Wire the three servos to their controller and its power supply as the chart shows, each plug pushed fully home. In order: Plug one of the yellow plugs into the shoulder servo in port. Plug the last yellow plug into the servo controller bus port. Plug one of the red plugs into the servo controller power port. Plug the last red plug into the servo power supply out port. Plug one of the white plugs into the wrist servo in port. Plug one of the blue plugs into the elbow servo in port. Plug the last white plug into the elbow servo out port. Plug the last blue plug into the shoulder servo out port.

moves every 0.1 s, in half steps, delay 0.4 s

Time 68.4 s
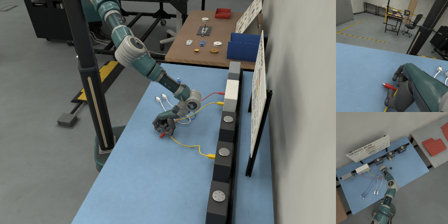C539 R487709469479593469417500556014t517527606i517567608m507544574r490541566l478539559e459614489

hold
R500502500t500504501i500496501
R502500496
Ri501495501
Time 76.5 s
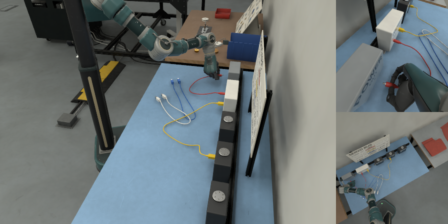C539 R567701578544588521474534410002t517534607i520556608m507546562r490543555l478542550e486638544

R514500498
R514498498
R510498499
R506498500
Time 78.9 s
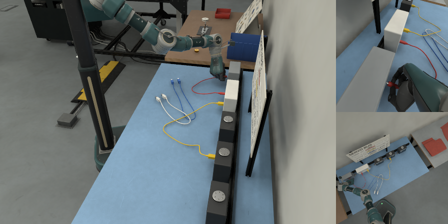C539 R576703577545587519471534411000t513536605i519556608m507545563r490544556l478542551e492634553

hold
R513494499
R506494500
R501496501e503494494
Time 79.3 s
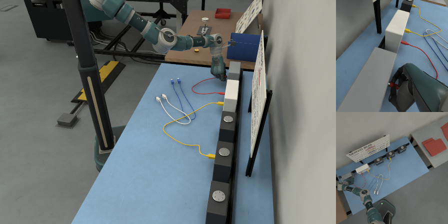C539 R577702576545587519471534411000t512537605i519556608m507545563r490544556l478542551e492633553

R497498503
R497496503
hold
hold
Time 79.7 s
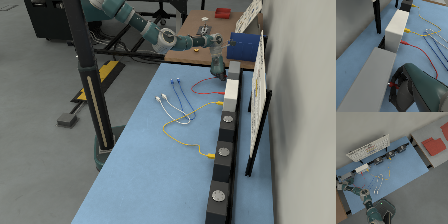C539 R577702576546587519471534411000t512536605i519556608m507545563r490544556l478542551e492634553

R501496501
R506496500
R510496499
R513494499
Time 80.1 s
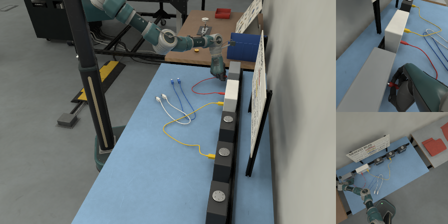C539 R576702576546587519471535411000t513536605i519556608m507545563r490544556l478542551e492633551

R517494498
R521492496
R524492496
R527490494
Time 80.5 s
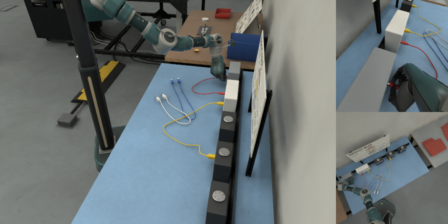C539 R577702576545587519471534411000t512536605i519556608m507545563r490544556l478542551e492633552

R531490492
R530490494
R524492496
hold
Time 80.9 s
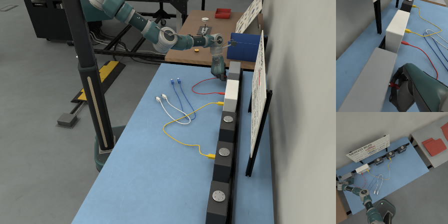C539 R578702576545587519471534411000t511537604i519556608m507545563r490544556l478542551e493632554

hold
R517492498
R510494499
R503496500
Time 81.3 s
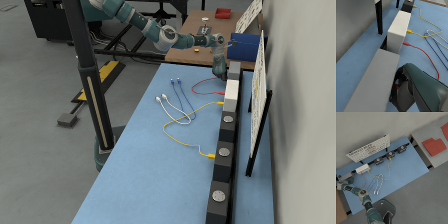C539 R579702576545587519471534411000t511537604i519556608m507545563r490544556l478542551e494631555

R497496503
R497496503
hold
hold
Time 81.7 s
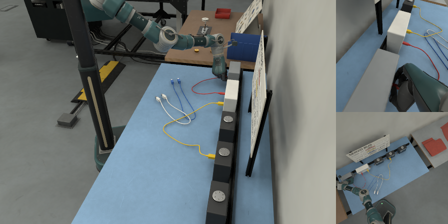C539 R578702576546587519471535411000t511537604i519556608m507545563r490544556l478542551e493632553

hold
Rt505512494i503487493
Rt500501500i500498500
Rt500499500i500501500
Rt500498500i500501499
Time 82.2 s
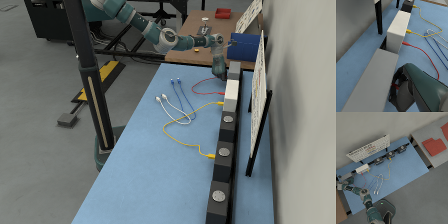C539 R578702576546587519471534411000t512536605i519556608m507545563r490544556l478542551e492633553

Rt501498500i500501499
Rt501497500i500501499
Rt502491500i499509499m500499504r500499502l500499501
Rt503491501i499510499m500500506r500498506l501498505
Rt503495501i499507500m500500506r500498504l501499503
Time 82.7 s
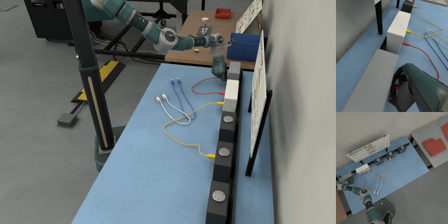C539 R578702576546587519471534411002t512534605i518559608m507545563r490544556l478542551e492632553

Rt503500501i500501500m500500506r500498506l501499506
Rm499499505r500499505
Ri500499500r500499505l500499504
Rm500500502r500500502
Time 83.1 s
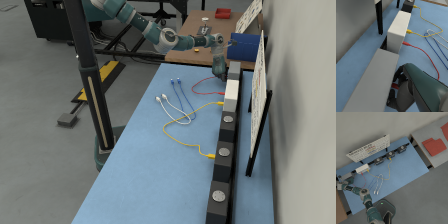C539 R578702576546587519472534411015t514526606i517567607m507544568r490542559l478540554e492632553

Rr500500501
R496490498
R493474493m500500501
R489460491
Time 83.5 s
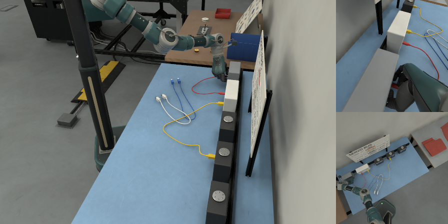C539 R578702576546587519472534411014t517526606i517567607m506543573r490540565l478539559e492632553

R485454490
R479448495
R476438501e501490466
R472424508
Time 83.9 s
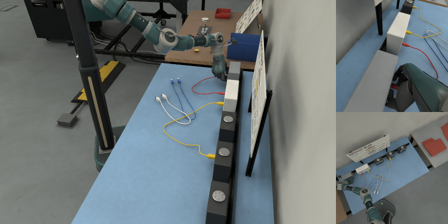C539 R578698575546587519471535411014t517527606i517567607m506543574r490540566l478539559e492633549

R464412512
R460412513
R463428510
R474454508
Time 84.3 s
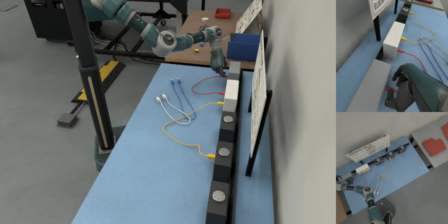C539 R573686574546587519471535411014t517527606i517567607m506543574r490540566l478539559e491631541

R489480505
R496494504
hold
hold
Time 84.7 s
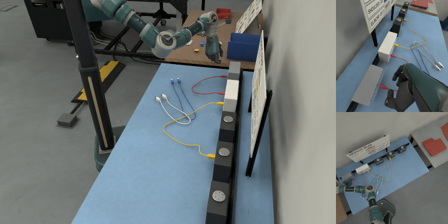C539 R566670576546587519472535411014t517527606i517567607m506543574r490540566l478539559e490630536

R492498491498486510500e503488483
R486500480498470518500
R482500467501458527500
R477504461502448534500
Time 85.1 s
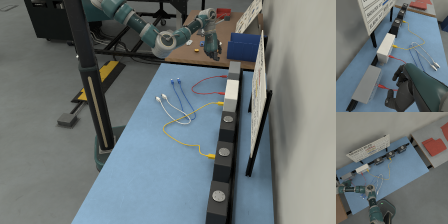C539 R565669576546587519471535411014t517527606i517567607m506543574r490540566l478539559e490630536

R476504457505444534500
R473506454506442533500
R469506453508442531500
R467506451511440529500
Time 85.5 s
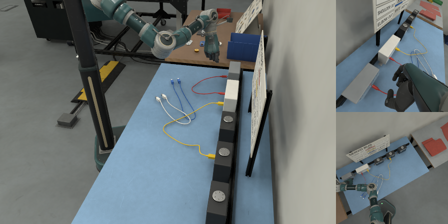C539 R561670570522593529492531405014t517527606i517567607m506543574r490540566l478539559e490626528

R466508450512440527500e481474449
R466508450515440524500
R466508450514438520500
R463510450514436517500
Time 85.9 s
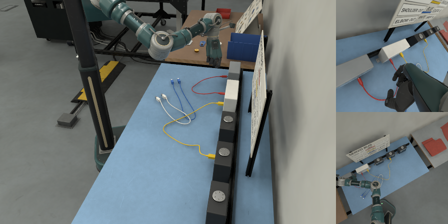C539 R554671560486592535525538411014t517527606i517567607m506543574r490540566l478539559e486622517

R462510448514436514500
R460510447514436512500
R459510448512436510500
R457510449511434509500
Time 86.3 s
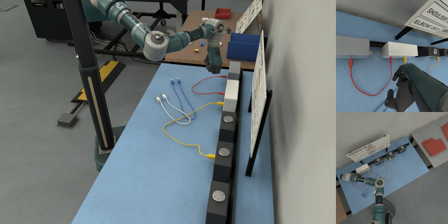C539 R546674548455584530554552434014t517527606i517567607m506543574r490540566l478539559e481618507

R456512448510434507500
R456512448508434506500
R455512449508434506500
R455512449510434507500
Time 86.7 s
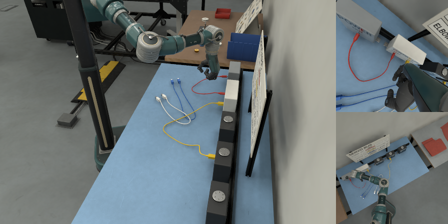C539 R537676536438578512572562471014t517527606i517567607m506543574r490540566l478539559e475615499

R453512448508434509500
R453512448508434509500
R455512449508434512500
R453514448510436513500
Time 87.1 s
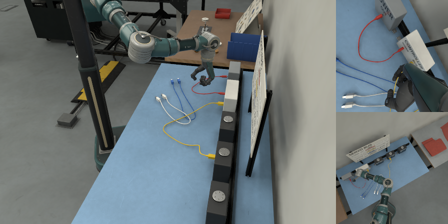C539 R527679523435574485573567512014t517527606i517567607m506543574r490540566l478539559e468611492

R453516448511436514500
R452516449514438517500
R455514449514438520500e488484490
R456514451518440522500
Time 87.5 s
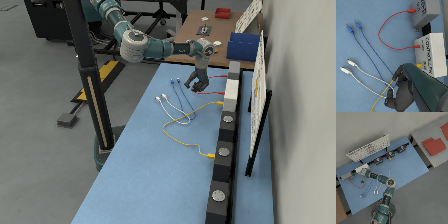C539 R519681512441571462556570544014t517527606i517567607m506543574r490540566l478539559e463608489

R459514451521442522500
R457516452523442525500
R459514451526442525500
R459516451529444525500
